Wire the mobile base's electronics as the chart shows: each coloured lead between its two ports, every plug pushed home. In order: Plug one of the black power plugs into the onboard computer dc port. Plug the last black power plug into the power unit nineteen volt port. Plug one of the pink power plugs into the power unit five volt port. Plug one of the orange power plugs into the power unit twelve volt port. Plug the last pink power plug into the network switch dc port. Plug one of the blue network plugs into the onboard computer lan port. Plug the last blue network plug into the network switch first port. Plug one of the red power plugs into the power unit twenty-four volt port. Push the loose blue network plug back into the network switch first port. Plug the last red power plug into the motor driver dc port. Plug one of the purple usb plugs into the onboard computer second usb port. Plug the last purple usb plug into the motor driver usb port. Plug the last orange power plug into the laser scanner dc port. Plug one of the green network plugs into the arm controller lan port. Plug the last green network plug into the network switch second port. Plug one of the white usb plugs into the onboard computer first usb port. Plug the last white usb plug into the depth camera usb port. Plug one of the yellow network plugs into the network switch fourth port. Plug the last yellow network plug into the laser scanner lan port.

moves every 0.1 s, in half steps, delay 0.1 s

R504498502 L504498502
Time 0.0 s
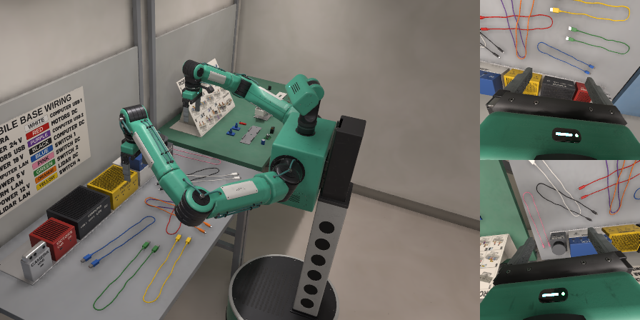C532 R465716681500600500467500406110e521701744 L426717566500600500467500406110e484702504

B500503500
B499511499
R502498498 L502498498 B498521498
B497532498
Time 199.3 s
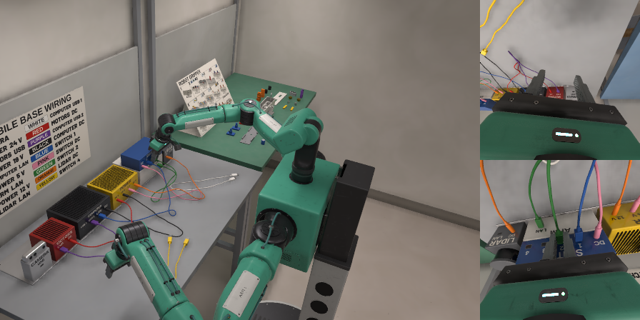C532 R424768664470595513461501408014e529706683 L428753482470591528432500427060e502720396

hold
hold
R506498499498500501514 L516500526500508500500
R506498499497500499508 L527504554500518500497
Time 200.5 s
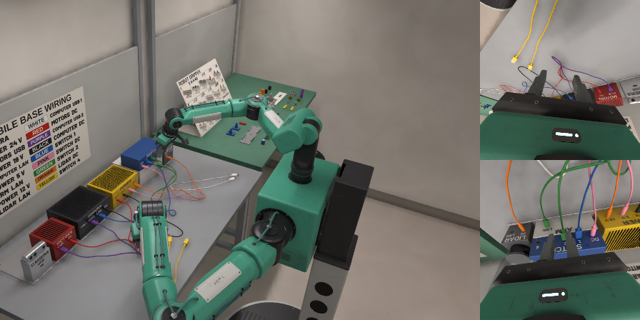C532 R434759663469594513463500407029e539700688 L445757519487593535407500464054e477720411

R608492534501488502500 L553510608498538501500e417496590
R608492534499486503505 L552510606498538501497e421496599
R608492534499486503500 L552512606498538501500
R607494532501488502505 L551510604498536501500
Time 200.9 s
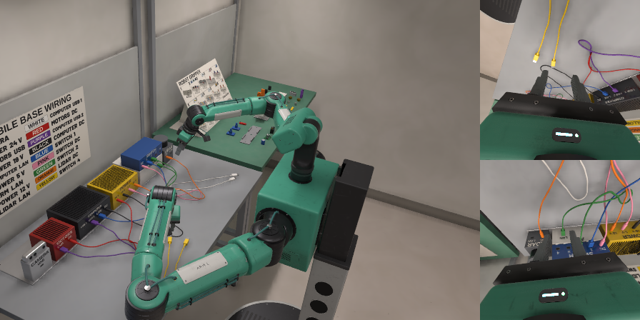C532 R455756669466593511471500404039e561701698 L456760542497593536400500491048e459719430

R606494533501488502500e611520520 L553512603499536498500
R606494533501488502505e615524514 L552512602499538498497
R606492535501488502500e616530507 L552512602498538501507
R606492535501488502505e615534499 L552512602499538503500
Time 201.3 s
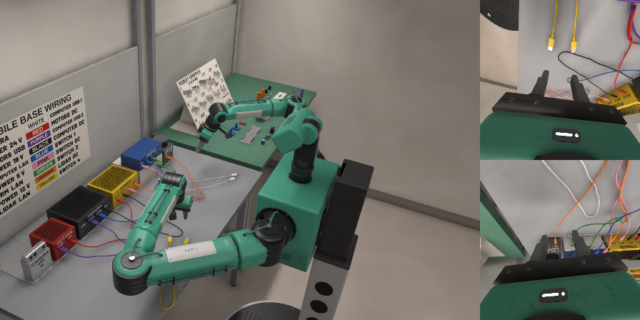C532 R477755677463593508479500402049e585706703 L466763564507594534402501518045e446720455

R606492533501486502500e618534491 L550512601498536501500
R605490531501486502504e615540483 L549512599498536501496
R602490530499488503500 L550510601499538503500
R594490527499490503500 L550510601501538502500
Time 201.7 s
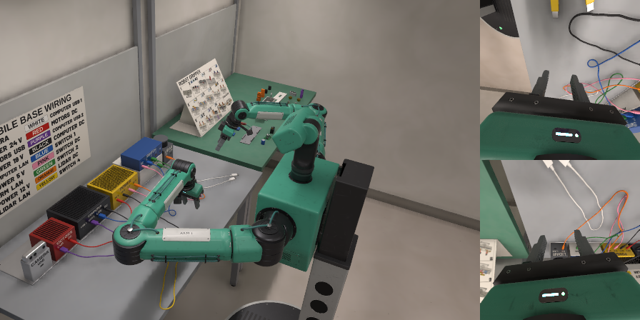C532 R499754684461592505489500401058e611714701 L477766586515595529410501544041e441721482

R571492519500492500500 L550510601500536500500e510504624
R546494511502494499500 L546512598499536503497
R521496504 L545510594499536503500
R507496501500500500505 L542508587501534502500
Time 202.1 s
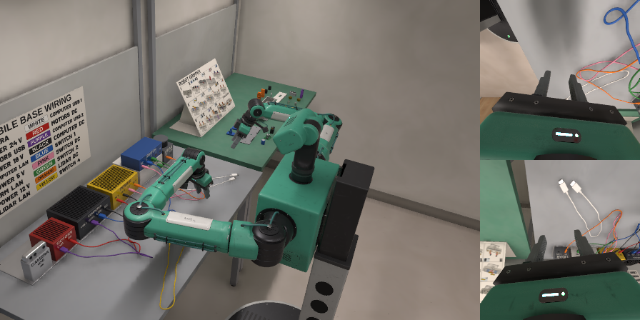C532 R515753689459591502495500400058e627723697 L487768608521595522426500567038e442722509

L533506566501524502500
R500498496500500500497 L523504543501516502500
L512500519
hold
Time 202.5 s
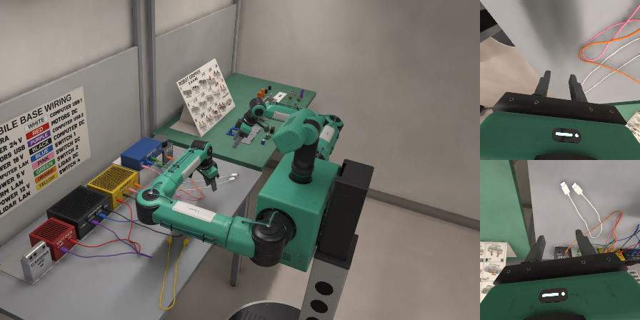C532 R515753690459591502495500400060e628723696 L494770623524596517440500580038e448724526

hold
L499498498500500500500
hold
hold
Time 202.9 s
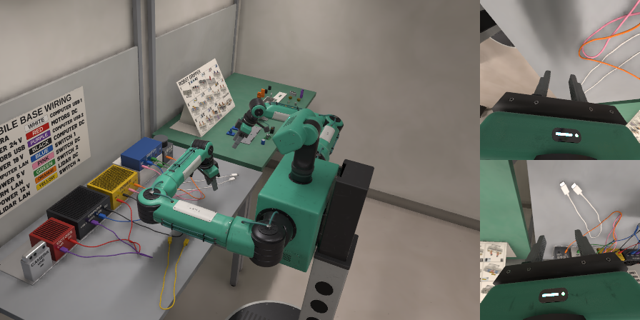C532 R515753689459591502495500400060e628723696 L494770624524596517441500581038e448724528

hold
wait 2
L500498496
R500496496 L499498494
R499496494 L499500494
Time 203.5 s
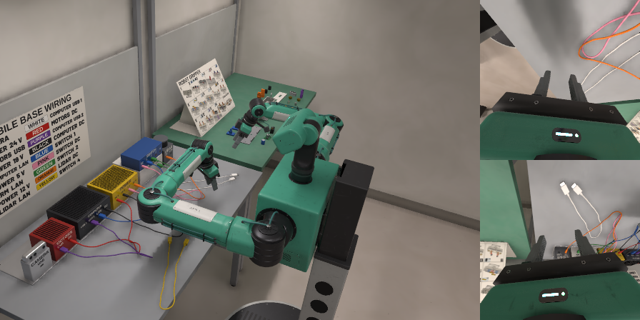C532 R515753689459591502495500400060e628723696 L494770624524596517441500581038e448724527

hold
hold
hold
B500498500
B500491500
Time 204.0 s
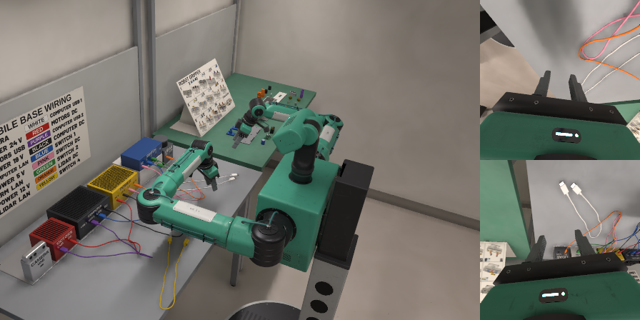C532 R515753689459591502495500400060e628723696 L494770624524596517441500581038e448724527

B500478500
B500464500
B500452500
B500444500
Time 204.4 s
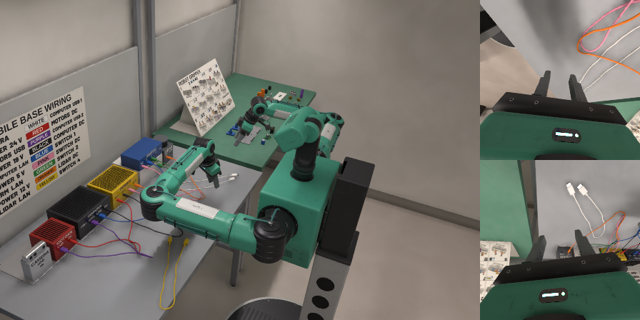C532 R518752696459591502495501400060e631723704 L497770630524595518441500581038e451724535

L502498499 B500440500
B500440500
B500444500
B500452500
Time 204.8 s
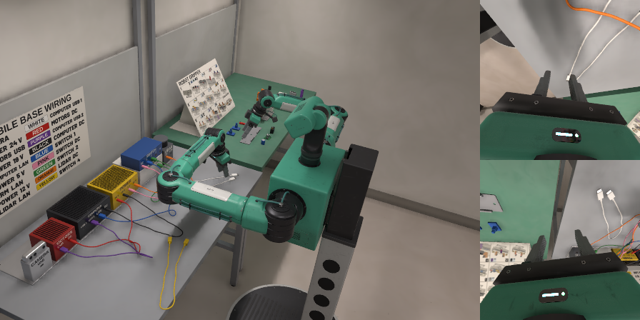C532 R528753719459591502495500400060e641723726 L507770654524596517441500581038e461724557

B500462500
B500475500
hold
hold
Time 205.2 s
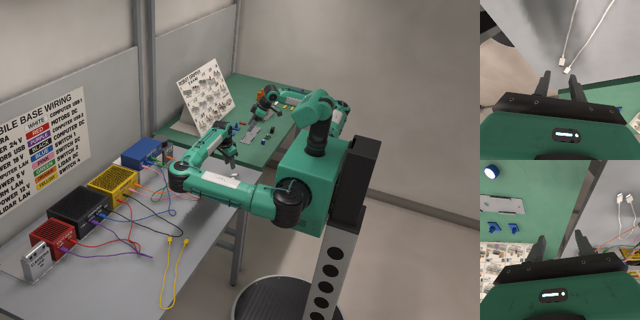C532 R534753735459591502495500400060e647723742 L513770669524596517441500581038e467724572

hold
hold
hold
hold
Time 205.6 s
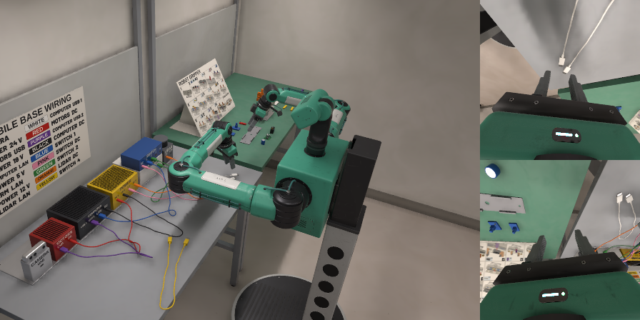C532 R534752734459591502495500400060e647723742 L513770668524596517441500581038e467724572

hold
hold
L500524500
L502548504
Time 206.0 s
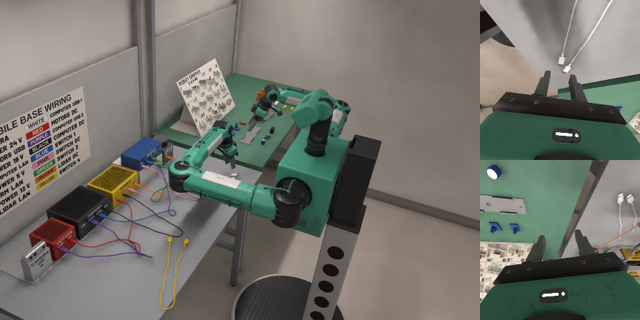C532 R534753734459591502495500400060e647723742 L513770669524596517441500581038e467724573

L502554506
L502542504
L500524500
hold
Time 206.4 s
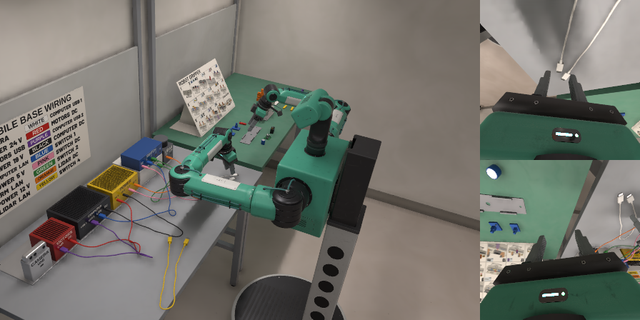C532 R534753735459591502495500400060e647723742 L513780670524596517441500581038e468730573

hold
hold
L509514501500500500495
L515530504500498500492
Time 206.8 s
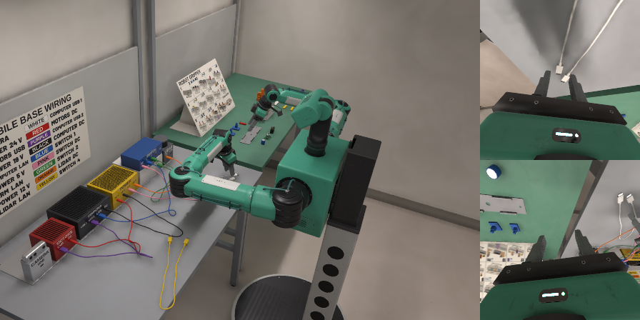C532 R534753734459591502495500400060e647723742 L513782670524596517441500581038e468731573

L518542506
L514540507e508516514
R501498497 L513534505
L508522503
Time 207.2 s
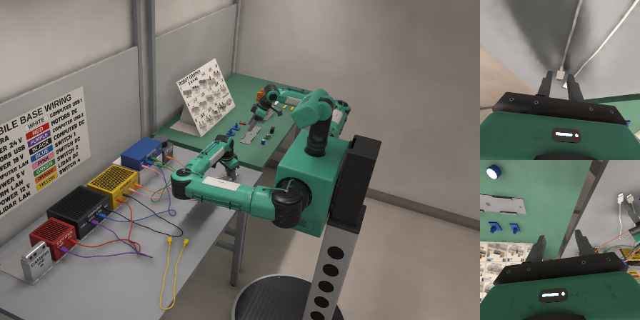C532 R534753734459591502495500400060e647723742 L516790672524596517440501580030e469734575

L504512500
hold
hold
L501498497501500502470
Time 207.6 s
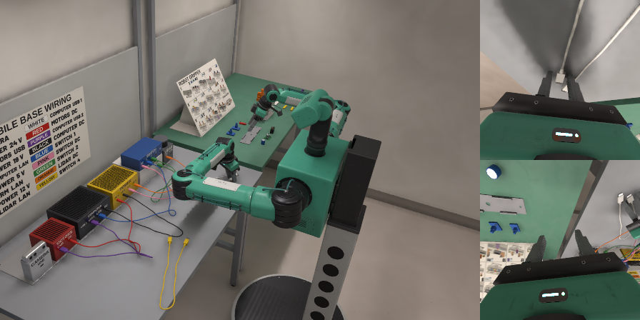C532 R534753735459591502495500400060e647723742 L517793673524596517440500580030e470736576

hold
hold
hold
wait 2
L499476494
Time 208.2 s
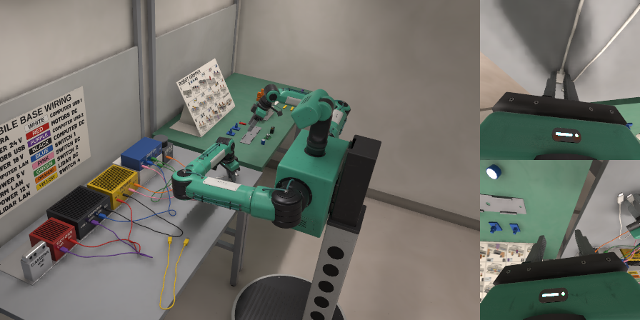C532 R534753735459591502495500400060e647723742 L517793673523596517440500580015e470736576

L497458484500496500500
L490458456500488500500
L482470427502480499500
L472480403502474499500
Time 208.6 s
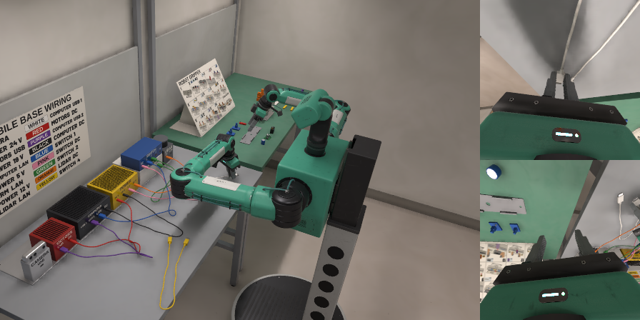C532 R534753735459591502495500400060e647723742 L516787669522596518437500578015e468733573

L469486393499470498500e468484396
L471488391497468499500
L471486391497470499500
L471488391499470498500
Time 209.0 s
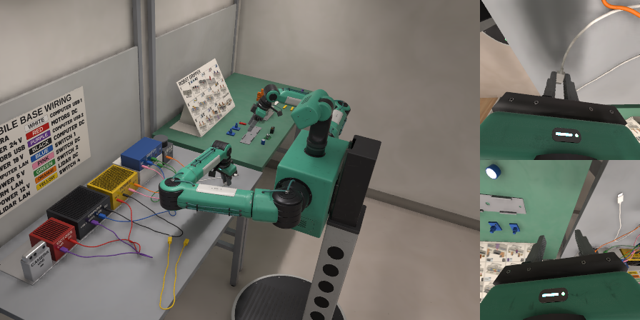C532 R534753734459591502495500400060e647723742 L510783648518596523422500563015e461730551

L470490391500470500500
L470490389500468500500
L468488390498468501500e511486378
L466488391497470499500e520486374
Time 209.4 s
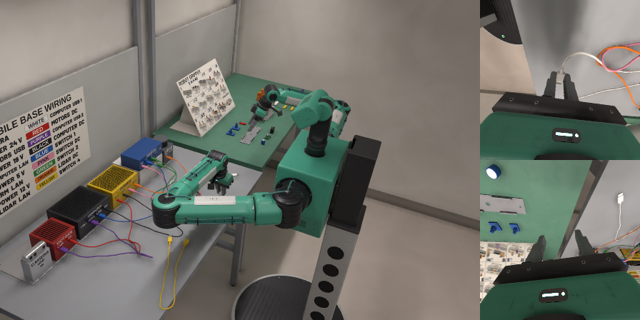C532 R534753734459591502495500400060e647723742 L504781626513595527410500544015e460729525

L467488392497470499500e529486374
L465486393500470500500
L463486394500470500500
L461486393500468500500
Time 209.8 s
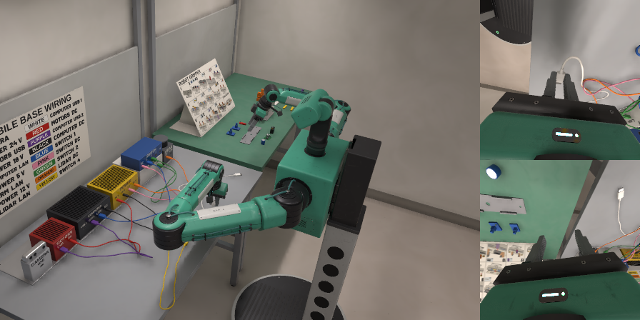C532 R534753734459591502495500400060e647723742 L496779603507595529403500523015e467726498

L459486394498468501500
L459486394498470501500
L459484394500470500500
L461484393500470500500
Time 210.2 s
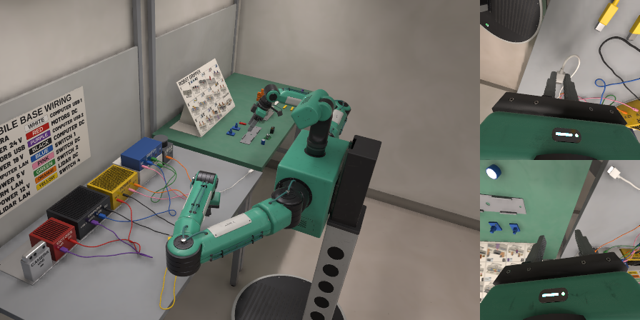C532 R534753734459591502495500400060e647723742 L488776581500595530400500500015e482724472

L458484392499468498500
L455486395499468498500
L451486401498466501500
L438486411498464501500
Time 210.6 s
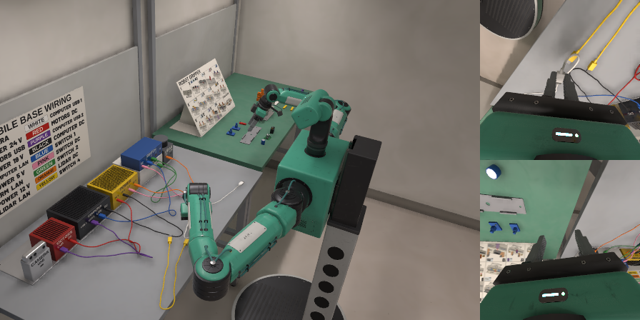C532 R534752734459591502495500400060e647723742 L479773559494595530403501477015e503723452

L421486427498464501500
L405490452500464500500
L394494476500464500500
L388494498499466503500e446498532
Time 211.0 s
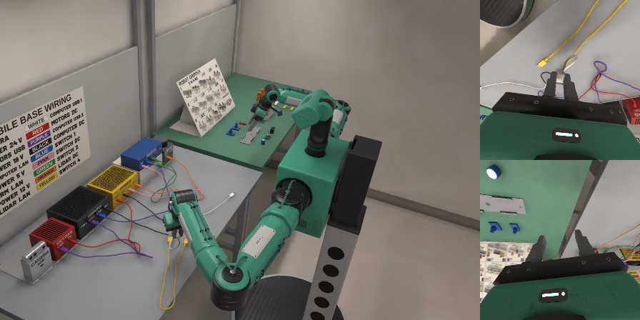C532 R534752734459591502495500400060e647723742 L463770543487595527412501453015e513722446

Re500494500 L386496512499466503500e433496542
L388498518499468503500e429500548
L389500520501470502500e431504552
L389506521501470502500e432502555
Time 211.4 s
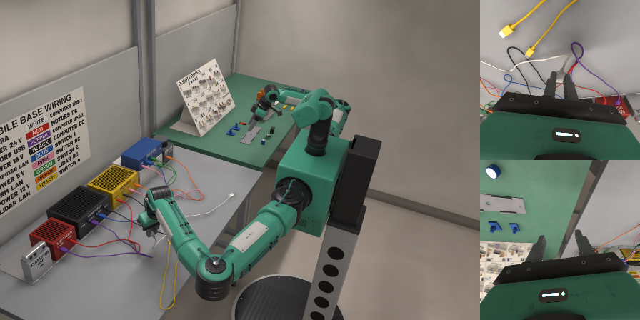C532 R534753734459591502495500400060e647723742 L439770544481596522426501433015e501722454

L389512521499468503500e432500560
L391518521499468503500e436502564
L391520519501468502500
L392520518501470502500
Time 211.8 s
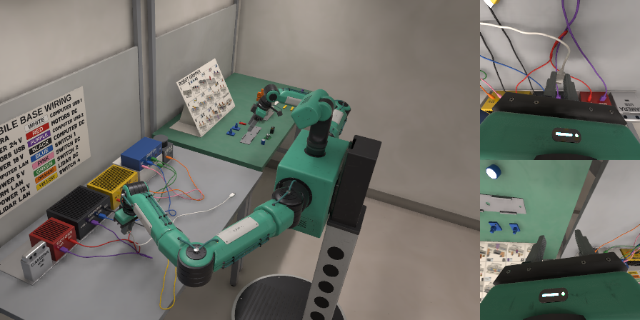C532 R534753734459591502495500400060e647723742 L416772547476596517443500418015e487722465

L397522518499472503500
L411526521499480503500
L429528522499488503500
L449528522e468506553
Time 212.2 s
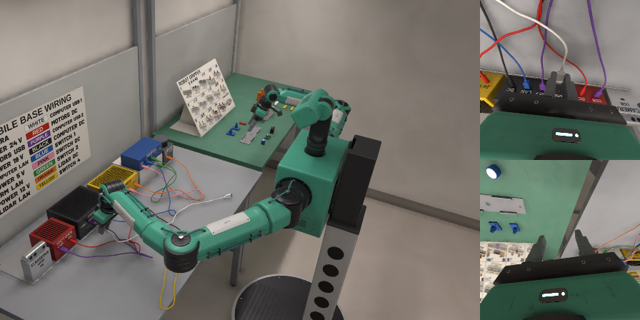C532 R534753734459591502495500400060e647723742 L394778551474596512460501408015e476724479

L467522519
L483510512
hold
hold
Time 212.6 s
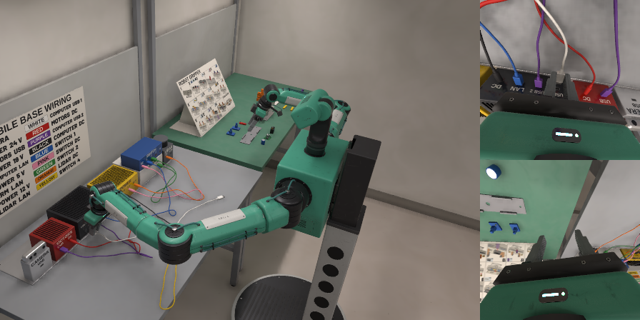C532 R534753734459591502495500400060e647723742 L386782554473596511462500408015e472726487

hold
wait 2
L503498501
L503498503
hold
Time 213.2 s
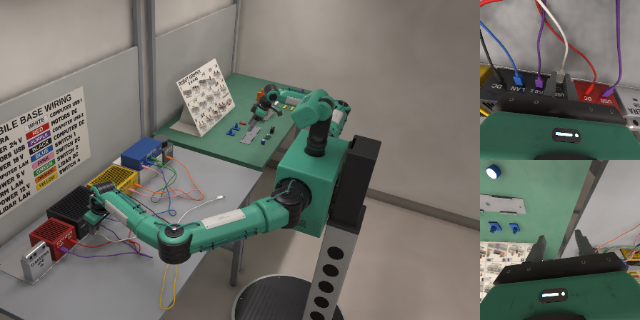C532 R534753734459591502495500400060e647723742 L386782554472595511462500408015e472726487

hold
hold
L487500501
L477500503
L476500506
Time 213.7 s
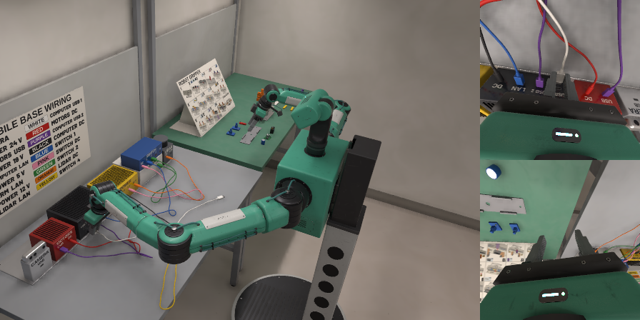C532 R534752734459591502495500400060e647723742 L385782555472595511462500408015e471726488

L481500506
L483498505501500502500
L483498505
L483498507502500504500
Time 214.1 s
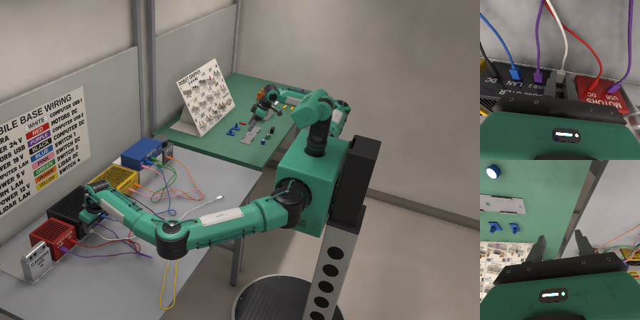C532 R534753734459591502495500400060e647723742 L380783556473595512462500408015e469726492

L482500508
L483500507
hold
hold
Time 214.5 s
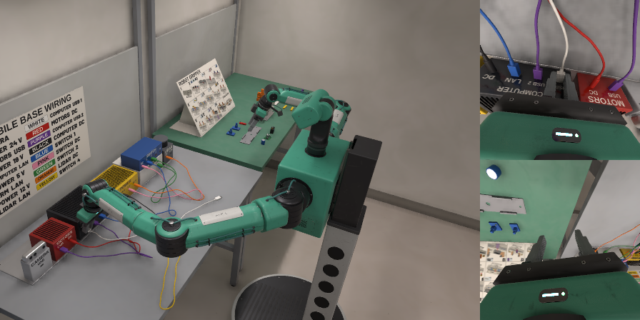C532 R535752734459591502495500400060e647723742 L379783557473595511462500408015e468727495

L497500499501500502500
L506498498
L506498498
hold
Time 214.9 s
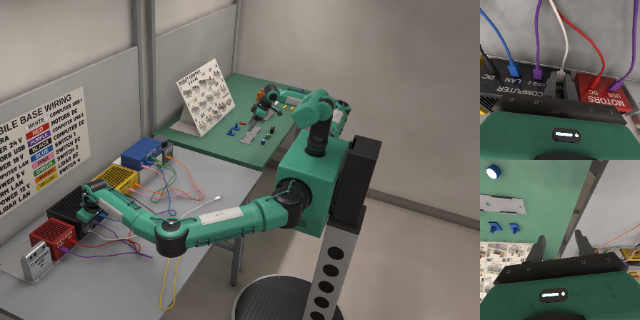C532 R534753734459591502495500400060e647723742 L379783557472595511462500408015e468727494

hold
hold
L504498500499500498515
hold
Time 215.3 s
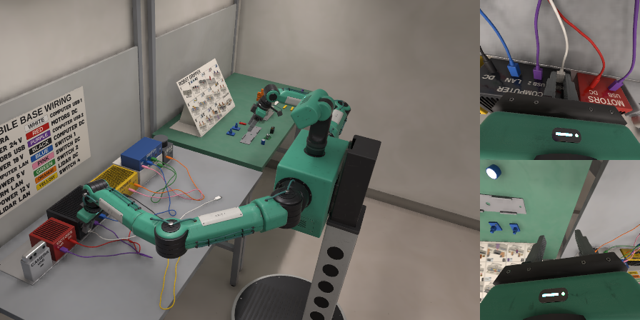C532 R534753734459591502495500400060e647723742 L379783557472595512462500408015e468727494

L503496497500500500493
L503494497
L505490496
L511476495
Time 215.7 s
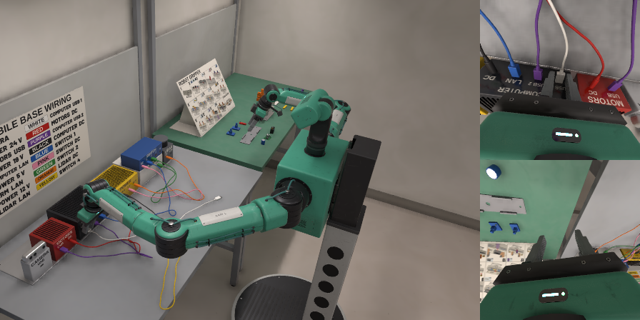C532 R534753734459591502495500400060e647723742 L379783557472595511462500408022e468727493

L521460493500502500500
L539454494500506500500
L559462501500514500500e518482462
L579476527502528499506e516486467
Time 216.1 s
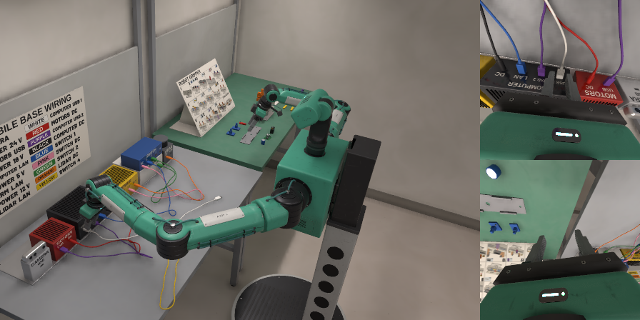C532 R534753734459591502495500400060e647723742 L384776556472595512460500408022e470724489

L595490553502542499504
L604496571499552498500
L608498573499554498500
L610498573500554500500
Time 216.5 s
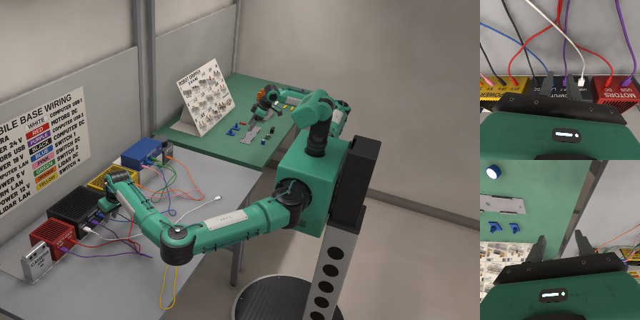C532 R534752734459591502495500400060e647723742 L402773565476595519437500423026e474723483

L611498572502554499504e496498506
L610498573501556497500
L608496573499556498500
L608498573499554498500
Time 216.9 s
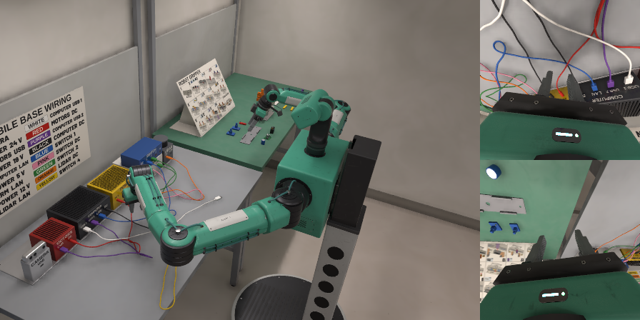C532 R534752734459591502495500400060e647723742 L424772581485595526412500452030e474723483

L610496575502554499503
L609496571502554499500e479498542
L608496569500554500500
L608498569500554500500
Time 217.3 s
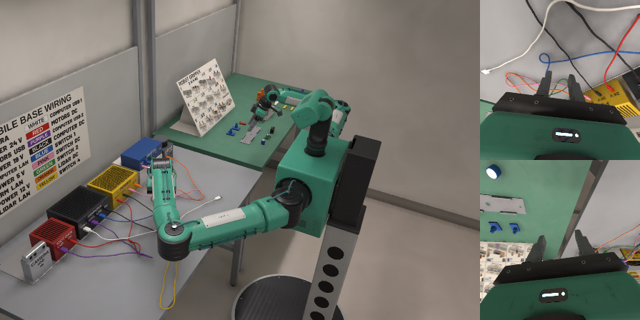C532 R534753734459591502495500400060e647723742 L447772596497595530401500490033e470724489

L607500567499554498503
L606498565501554497500
L605498566502554499500e476502580
L606508565500554500500e477506588
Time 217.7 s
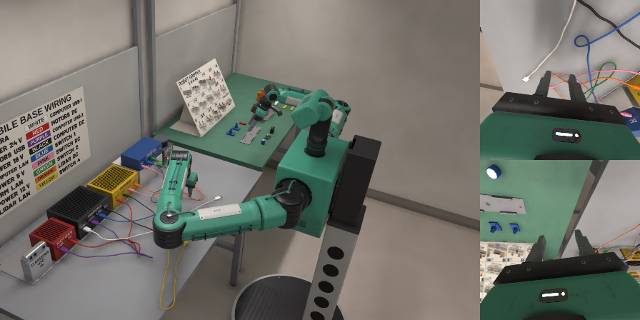C532 R534753734459591502495500400060e647723742 L469772611509596528404500529036e465725503

L604520564500554500500e480510596
L595532559500552500500
L578538549500546500504
L554532535502534499500
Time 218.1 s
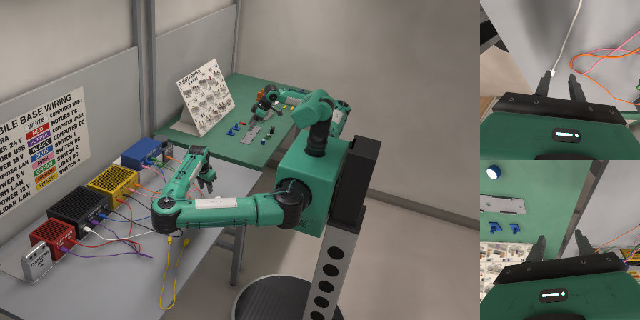C532 R534753735459591502495500400060e647724742 L490776625518596522423500564036e460726522

L535522520502522499497
L517510508502510499500
L506502499500504500500
hold
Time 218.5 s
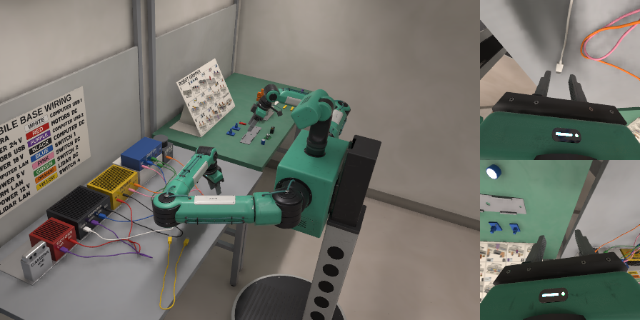C532 R534753734459591502495500400060e647723742 L498781631523596519436500577037e460730531

L501498497
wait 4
L500498496
hold
hold
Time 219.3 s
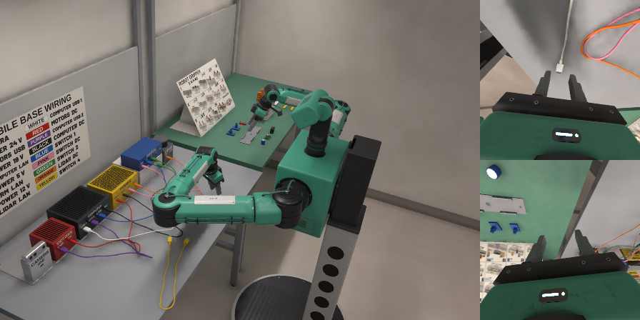C532 R534753735459591502495500400060e647723742 L498781631523596519436500577037e460730531

hold
L504516500500500500496
L508534503500498500492
L511542504
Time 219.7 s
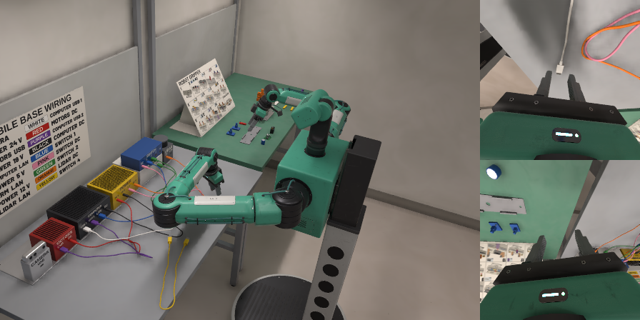C532 R534753734459591502495500400060e647723742 L499784631523596519436500577029e460731531

L511540504
L510534502
L507524501
L504512500
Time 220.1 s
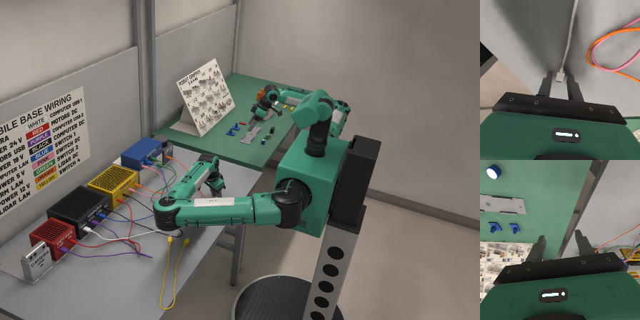C532 R534753735459591502495500400060e647723742 L500792632523596519435500576029e460736533

hold
hold
L501498497502500499470
hold
